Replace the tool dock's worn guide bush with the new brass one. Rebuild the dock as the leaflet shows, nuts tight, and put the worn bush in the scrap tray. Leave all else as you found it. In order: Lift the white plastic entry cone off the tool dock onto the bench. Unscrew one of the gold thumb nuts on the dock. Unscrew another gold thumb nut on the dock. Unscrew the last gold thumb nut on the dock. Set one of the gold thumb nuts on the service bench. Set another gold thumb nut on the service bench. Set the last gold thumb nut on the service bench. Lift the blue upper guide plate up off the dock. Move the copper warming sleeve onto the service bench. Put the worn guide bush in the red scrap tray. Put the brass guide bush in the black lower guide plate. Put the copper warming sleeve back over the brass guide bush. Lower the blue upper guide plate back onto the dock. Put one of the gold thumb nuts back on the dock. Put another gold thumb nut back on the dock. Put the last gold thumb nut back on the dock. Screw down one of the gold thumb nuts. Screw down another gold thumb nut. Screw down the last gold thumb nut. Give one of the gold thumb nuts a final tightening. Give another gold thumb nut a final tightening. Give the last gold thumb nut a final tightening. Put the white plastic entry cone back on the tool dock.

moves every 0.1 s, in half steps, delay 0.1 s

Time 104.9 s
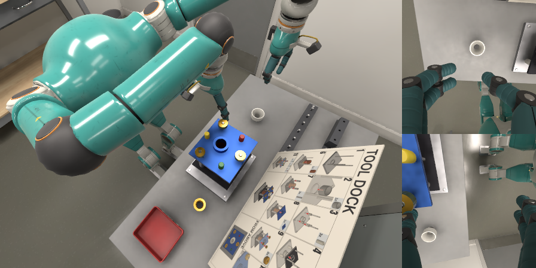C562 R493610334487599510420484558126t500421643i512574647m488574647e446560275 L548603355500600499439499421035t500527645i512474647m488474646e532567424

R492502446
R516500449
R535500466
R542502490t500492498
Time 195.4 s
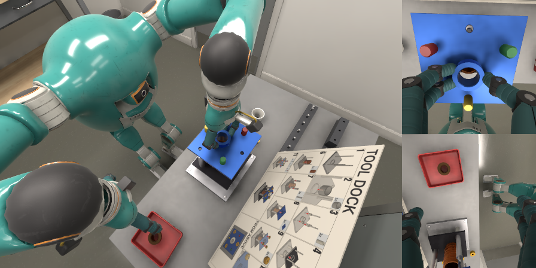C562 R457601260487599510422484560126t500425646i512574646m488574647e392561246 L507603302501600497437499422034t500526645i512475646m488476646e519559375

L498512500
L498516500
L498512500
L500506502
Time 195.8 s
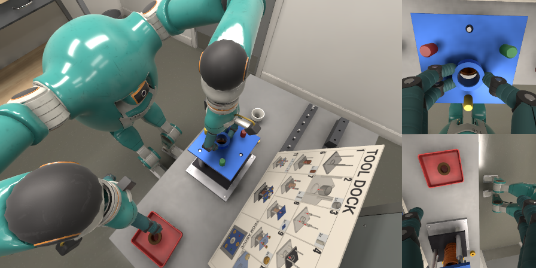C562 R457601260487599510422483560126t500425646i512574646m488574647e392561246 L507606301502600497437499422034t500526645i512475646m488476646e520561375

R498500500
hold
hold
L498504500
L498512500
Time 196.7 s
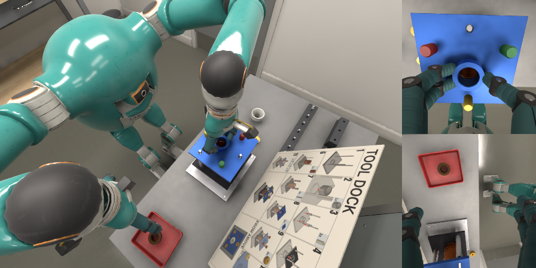C562 R457601260487599510422483560126t500425646i512574646m488574647e392561246 L507611302502600497437499422034t500526645i512475646m488476646e522563375

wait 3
L500500500t500469486i500525491m500523492
Lt500489497i500509498m500508498
L500498500t500501500i500499500m500499500
Lt500502500i500498500m500498500
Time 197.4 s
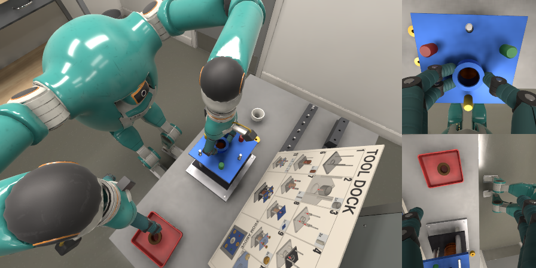C562 R457601260487599510422484560126t500425646i512574646m488574647e392561246 L507613302502600497437499422036t500528645i512474647m488475646e522564375

L500498500t500503500i500497500m500497500
L500494500t500503500i500497500m500497500
L500480500t500506500i500494500m500493500e494484504
L500466502t500505500
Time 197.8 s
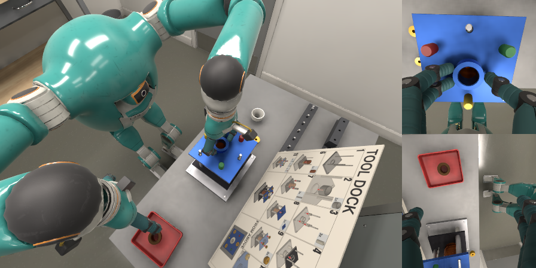C562 R457601260487599510422484560126t500425646i512574646m488574647e392561246 L507611302502600497437499422044t500532645i512470647m488471646e521562376

L500460504
L500464508
L503474522500504500500
L504486540502506500500
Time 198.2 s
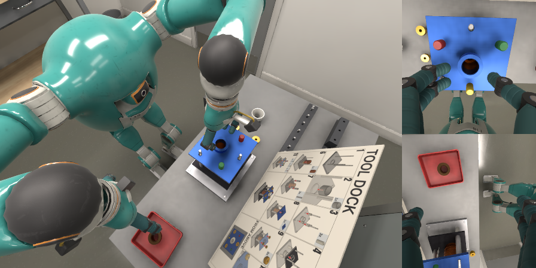C562 R457602260487599510422483560126t500425646i512574646m488574647e392561246 L507603304502600497436499423051t500535645i512466647m488466646e521559378

L503494566502508502500
L504498586502510502500
L506500598502512502500
L506502600502512502500
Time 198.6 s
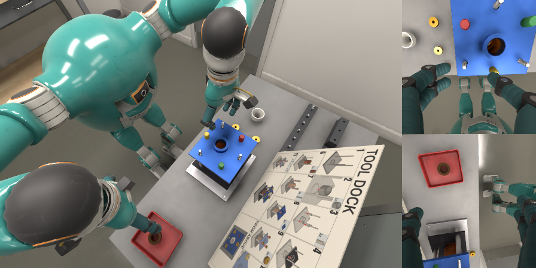C562 R457601260487599510422484560126t500425646i512574646m488574647e392561246 L508602322501600498430499428052t500535645i512466647m488466646e527559393

L506514596504512502500e520506587
L504530584504510502500e515512579
L502556558502508502500e514524555
L501582532e515534531
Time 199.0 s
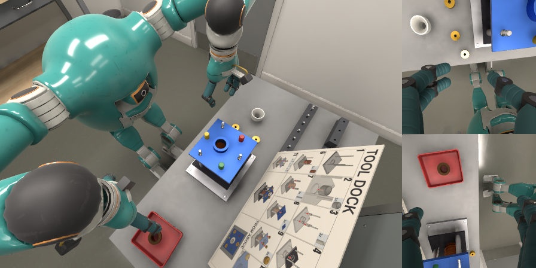C562 R457601260487599510422484560126t500425646i512574646m488574647e392561246 L508610339500600499425499434052t500535645i512466647m488466646e531562410

L501596512e514536511
L500600504
L500598500
L500596500
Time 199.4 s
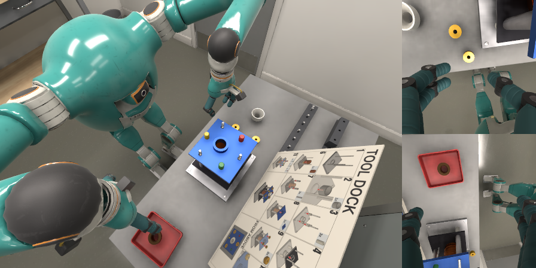C562 R457601260487599510422484560126t500425646i512574646m488574647e392561246 L509631341500600500425500434052t500535645i512466647m488466646e534571411

L500576500
L500552500
L498526500
hold
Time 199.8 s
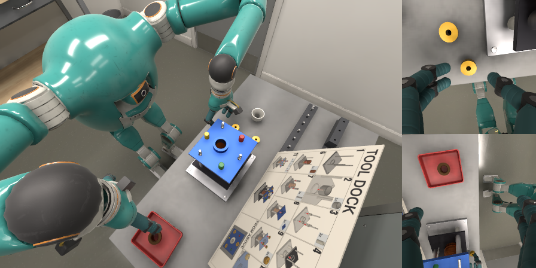C562 R457601260487599510422484560126t500425646i512574646m488574647e392561246 L509644341500600500425500434052t500535645i512466647m488466646e536577410

L500500500
hold
L500502500t500496500i500504500m500504500
L500514500t500495500i500505500
L500528500i500505500m500504500e500506492
L500534500t500495500i500505500m500504500
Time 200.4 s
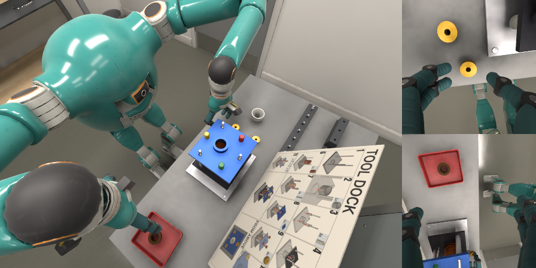C562 R457601260487599510422484560126t500425646i512574646m488574647e392561246 L509646341500600500425500434045t500532645i512470647m488469646e536578410

L500530500m500504500
L500520500t500495499i500504499
Lt500483495i500513496m500513497
L500500500t500496499i500504499m500503499
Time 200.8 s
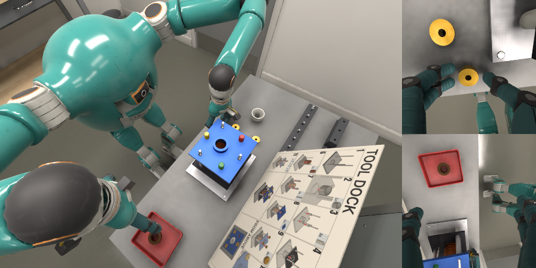C562 R457601260487599510422484560126t500425646i512574646m488574647e392561246 L509651341500600500425500434036t500526645i512474646m488473646e536580409

Lt500503501i500498501m500499501
Lt500510503i500494502
Lt500500502i500502501m500502501
Li500504501
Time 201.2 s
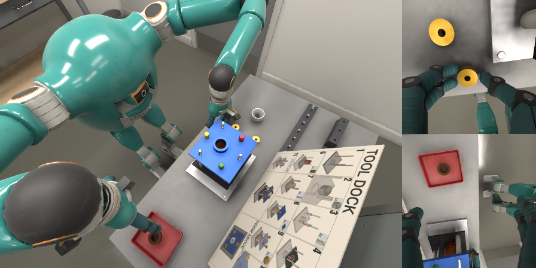C562 R457601260487599510422484560126t500425646i512574646m488574647e392561246 L509651341500600499425500434034t500526645i512475646m488475646e536580409

Lm500505500
Lt500495500i500505500m500505500
Lt500495500i500506500m500504500
Lt500495500i500506500m500505500
